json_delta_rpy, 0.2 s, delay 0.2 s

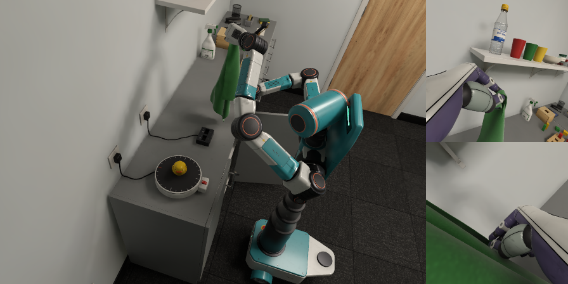R 577 -327 1088, 65 75 -11, 75 -66 0, 0, tips 15 42 123, 23 51 120, 6 49 124, -8 29 64, -17 31 56. L 499 -278 1475, 7 -85 -52, -95 10 -29, 0, tips 18 -51 121, 22 -61 122, 5 -42 121, -12 -48 119, -28 -50 106. Camera 303 941 2086, 13 -66 -74, -95 -28 9

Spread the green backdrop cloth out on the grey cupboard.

{"right": {"position": {"x": -9.5, "y": -25.5, "z": 3.9}, "rotation": {"roll": 0.5, "pitch": -0.4, "yaw": 2.0}}}
